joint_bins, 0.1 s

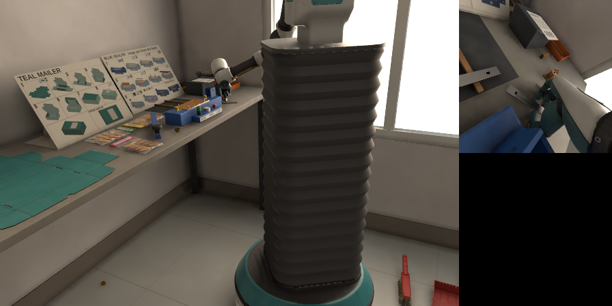R joints -10 37 71 0 -68 103, 254 -616 777, 0 0 -100, -15 -99 0, 15, tips 17 26 106, 17 68 108, 6 43 74, -10 40 66, -21 39 60. Torso joints 459. Base. Camera 395 1231 1277, -9 -92 -38, -99 11 -5

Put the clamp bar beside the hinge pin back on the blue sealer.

128 128 128 128 128 128 30 129 132 128 129 123 129 128 128 128 128 128 128 128 128 128 128 128 128 128
